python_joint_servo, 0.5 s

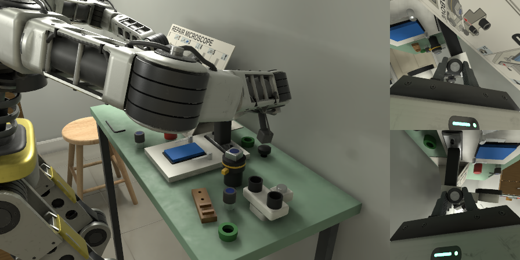R joints 77 62 -95 93 148 -49 74, 466 -160 160, 8 87 -48, -95 -8 -31, 35. L joints 73 41 -95 109 -117 14 -26, 457 -33 158, 34 -84 -42, 84 7 53, 35. Torso joints 404. Base. Camera 78 -847 484, 36 82 -44, 92 -40 -1
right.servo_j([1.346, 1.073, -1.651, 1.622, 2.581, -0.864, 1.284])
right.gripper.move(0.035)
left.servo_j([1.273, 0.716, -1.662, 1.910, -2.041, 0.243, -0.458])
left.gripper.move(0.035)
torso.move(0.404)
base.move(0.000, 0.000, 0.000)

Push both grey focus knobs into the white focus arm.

right.servo_j([1.348, 1.066, -1.650, 1.628, 2.576, -0.854, 1.294])
right.gripper.move(0.000)
left.servo_j([1.260, 0.702, -1.645, 1.904, -2.058, 0.257, -0.445])
left.gripper.move(0.025)
